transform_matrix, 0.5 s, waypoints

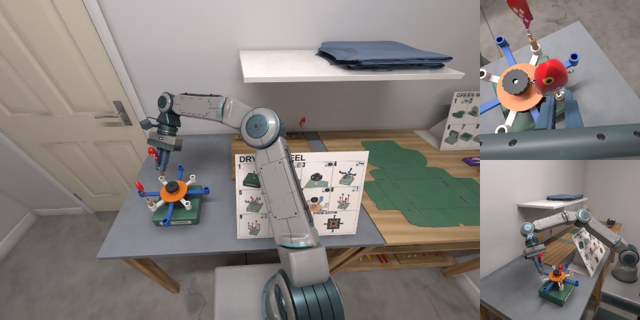R 447 411 169, -55 26 -79, 42 91 1, 10. Base. Camera 6 146 616, 72 -4 -69, -5 -100 0
matrix: -0.721 0.419 -0.552 0.447 0.329 0.908 0.260 0.411 0.610 0.006 -0.792 0.169; gripper: 0.010
base: 0.000 0.000 0.000

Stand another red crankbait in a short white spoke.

matrix: -0.715 0.419 -0.559 0.444 0.329 0.908 0.260 0.417 0.617 0.003 -0.787 0.165; gripper: 0.007
